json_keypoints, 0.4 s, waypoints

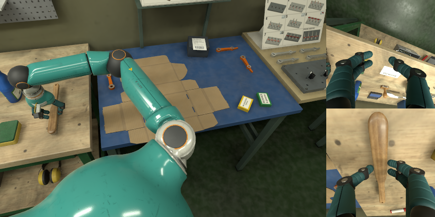R 528 47 937, 16 -6 -99, 33 95 0, 31, tips 0 -25 145, 12 24 146, -12 23 146. L 413 321 1024, 18 0 -98, 1 100 0, 36, tips 0 27 145, 12 -26 147, -12 -26 146. Base. Camera -131 -38 1608, 51 -36 -78, -54 -84 3
{"right": {"points": [508.5, 53.8, 1055.2, 519.7, 22.9, 937.0, 536.3, 71.2, 937.0], "thumb": [0.0, -24.6, 145.4], "index": [11.5, 23.5, 145.9], "middle": [-11.5, 23.5, 145.8]}, "left": {"points": [391.8, 320.5, 1141.9, 413.4, 348.4, 1023.9, 412.6, 292.7, 1023.7], "thumb": [0.0, 26.9, 145.1], "index": [11.5, -25.9, 146.5], "middle": [-11.5, -26.0, 146.2]}, "base": [0.0, 0.0, 0.000]}

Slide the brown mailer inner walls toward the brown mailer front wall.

{"right": {"points": [505.3, 55.7, 1095.4, 509.8, 5.3, 977.2, 540.0, 92.6, 977.2], "thumb": [0.0, -45.6, 145.5], "index": [11.5, 44.4, 147.1], "middle": [-11.5, 43.5, 147.0]}, "left": {"points": [391.7, 320.6, 1142.1, 413.4, 348.3, 1024.0, 412.6, 292.7, 1023.9], "thumb": [0.0, 26.9, 145.0], "index": [11.5, -25.4, 146.4], "middle": [-11.5, -26.1, 146.1]}, "base": [0.0, -0.1, 0.000]}
